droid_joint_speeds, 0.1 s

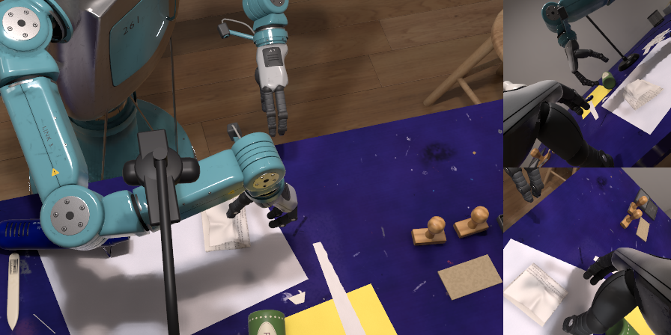R joints 79 41 -63 98 71 -92 13, 514 -205 878, -34 -27 -90, 71 55 -43, 67, tips 15 6 124, 21 88 126, 4 88 125. L joints 65 44 -86 131 5 -43 59, 435 4 854, 31 -36 -88, -56 67 -48, 78, tips 15 0 124, 21 -93 126, 5 -94 125. Torso joints 226. Camera 720 -727 2065, -19 45 -88, 87 50 7

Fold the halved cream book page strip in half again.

[0.12, -0.18, 0.01, -0.28, 0.00, -0.05, -0.10, 0.29, 0.000, 0.000, 0.000, 0.000, 0.000, 0.000, 0.000, 0.000, 0.000, 0.00, 0.00, 0.00, 0.00, 0.00, -0.01, 0.00, 0.18, 0.000, 0.000, 0.000, 0.000, 0.000, 0.000, 0.000, 0.000, 0.000, 0.000]
